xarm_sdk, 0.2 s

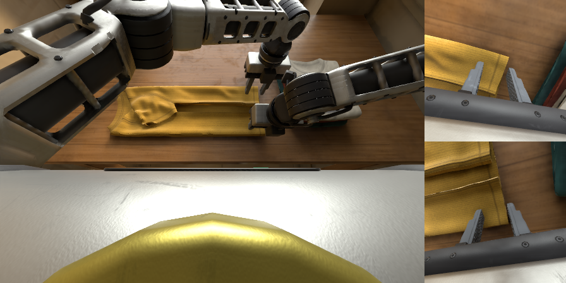R 302 -145 823, 25 6 -97, 0 -100 -6, 42. L 438 -145 823, 0 6 -100, 0 -100 -6, 41. Base. Head 0 69. Camera 96 0 1224, 36 0 -93, 0 -100 0
right.set_servo_cartesian([302.1, -144.7, 823.0, -176.7, -14.2, -0.7])
right.set_gripper_position(326)
left.set_servo_cartesian([437.8, -144.8, 823.0, -176.8, 0.0, -0.1])
left.set_gripper_position(320)
base.move(0.0, 0.0, 0.0)
head.move(0.0, 68.8)

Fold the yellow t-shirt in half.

right.set_servo_cartesian([302.1, -144.7, 815.0, -176.7, -14.2, -0.6])
left.set_servo_cartesian([437.8, -144.8, 815.0, -176.8, 0.0, -0.1])
base.move(0.1, 0.0, 0.0)
